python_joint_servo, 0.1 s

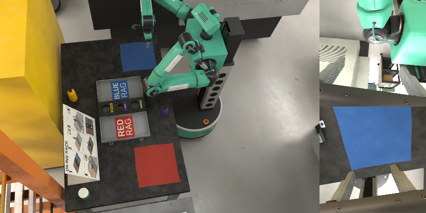R joints 104 41 -83 126 -72 97 -94, 422 -137 187, 0 0 -100, 0 -100 0, 72. L joints 98 10 -5 116 3 111 -14, 158 261 485, -59 -1 -81, -6 -100 5, 110. Torso joints 555. Base. Camera 643 1214 1842, -12 -44 -89, -99 16 6
right.servo_j([1.823, 0.724, -1.447, 2.193, -1.252, 1.694, -1.642])
right.gripper.move(0.072)
left.servo_j([1.702, 0.176, -0.089, 2.033, 0.054, 1.930, -0.252])
left.gripper.move(0.110)
torso.move(0.555)
base.move(0.000, 0.000, 0.000)

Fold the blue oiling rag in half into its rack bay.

right.servo_j([1.820, 0.725, -1.449, 2.195, -1.256, 1.692, -1.641])
left.servo_j([1.704, 0.223, -0.170, 2.027, -0.036, 1.924, -0.373])
torso.move(0.556)
